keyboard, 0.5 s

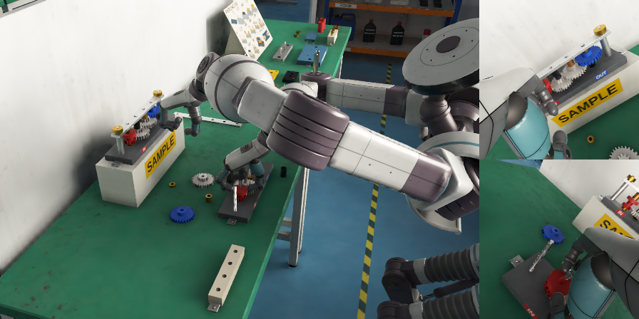R 2 827 1097, -4 100 -1, -100 -5 -5, 22, tips 25 28 133, 25 86 135, 9 55 79. L -176 672 1170, -7 100 2, 95 7 -31, 16, tips 25 -32 134, 25 -84 135, 8 -55 93. Base. Camera 877, 0 55 84, 100 0 0

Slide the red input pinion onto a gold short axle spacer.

R> thumb -1 -9 3 index -1 12 3 L> z15 thumb -2 11 4 index -2 -11 4
